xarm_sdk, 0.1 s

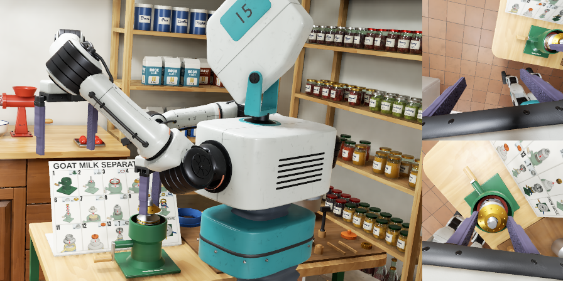R 467 3 987, 0 0 -100, 44 -90 0, 67. L 426 310 1208, 0 0 -100, 0 -100 0, 128. Base. Camera -799 1010 1530, 70 -69 -20, -69 -72 8
right.set_servo_cartesian([467.2, 2.8, 987.0, 179.9, 0.3, 25.9])
right.set_gripper_position(445)
left.set_servo_cartesian([425.8, 310.2, 1207.7, 180.0, 0.0, 0.0])
left.set_gripper_position(850)
base.move(0.0, 0.0, 0.0)

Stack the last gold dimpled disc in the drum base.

right.set_servo_cartesian([467.2, 3.5, 970.8, 179.9, 0.0, 25.9])
right.set_gripper_position(406)
left.set_servo_cartesian([425.8, 309.9, 1207.5, 180.0, 0.0, 0.0])
